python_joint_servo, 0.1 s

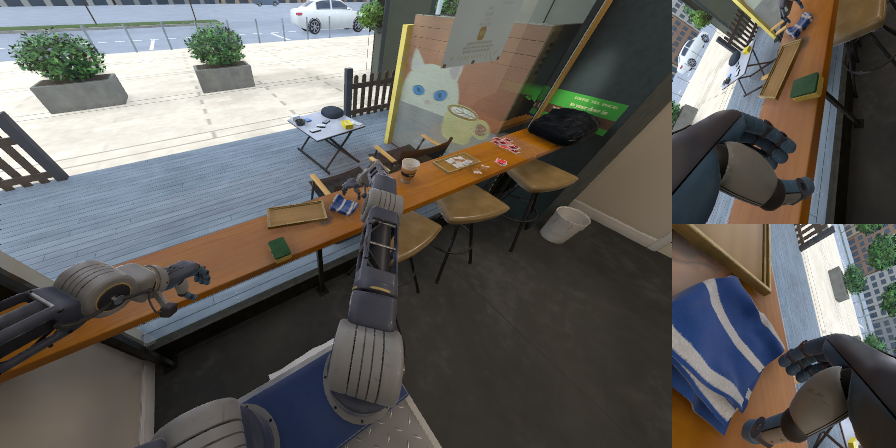R joints 42 78 14 34 29 50 -94, 842 -509 39, 16 -16 -97, 83 55 4, 62, tips 13 2 104, 17 76 106, 3 77 106, -10 77 102. L joints 89 53 101 140 116 -32 -169, 540 132 197, 0 0 -100, -75 67 0, 28, tips 12 -19 104, 18 -60 105, 3 -59 105, -10 -60 102. Torso joints 620. Head -28 46. Camera 133 -39 713, 61 -33 -72, -48 -88 0
right.servo_j([0.726, 1.358, 0.238, 0.591, 0.499, 0.867, -1.643])
right.gripper.move(0.062)
right.move_thumb(0.013, 0.002, 0.104)
right.move_index(0.017, 0.076, 0.106)
right.move_middle(0.003, 0.077, 0.106)
right.move_ring(-0.010, 0.077, 0.102)
left.servo_j([1.555, 0.924, 1.759, 2.440, 2.020, -0.557, -2.952])
left.gripper.move(0.028)
left.move_thumb(0.012, -0.019, 0.104)
left.move_index(0.018, -0.060, 0.105)
left.move_middle(0.003, -0.059, 0.105)
left.move_ring(-0.010, -0.060, 0.102)
torso.move(0.620)
head.move(-0.497, 0.797)

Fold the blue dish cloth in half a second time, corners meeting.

right.servo_j([0.726, 1.362, 0.238, 0.587, 0.499, 0.866, -1.645])
left.move_middle(0.003, -0.060, 0.106)
